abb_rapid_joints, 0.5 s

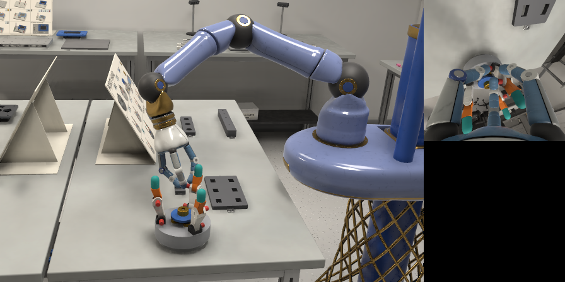R joints 23 66 59 79 -33 71 -114, 533 156 932, -30 28 -91, -78 49 40, 19, tips 0 -17 146, 15 9 146, -16 8 146. Torso joints 591. Base. Camera 648 1281 1526, -15 -91 -39, -99 14 4
MoveAbsJ [23.4,66.3,59.0,79.1,-33.0,71.3,-113.7], vmax, fine, tool0;
g_MoveTo 19.1;
Set_thumb [0.0,-17.4,146.4];
Set_index [15.3,9.3,146.2];
Set_middle [-15.6,7.6,146.2];
Set_torso [591.4];
Set_base [0.0,0.0,0.0];

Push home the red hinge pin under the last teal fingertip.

MoveAbsJ [22.9,61.3,59.5,79.8,-33.1,72.7,-111.8], vmax, fine, tool0;
g_MoveTo 34.0;
Set_thumb [0.0,-24.4,146.4];
Set_index [21.3,12.3,146.2];
Set_middle [-22.6,13.6,146.2];
Set_base [0.1,0.0,0.0];
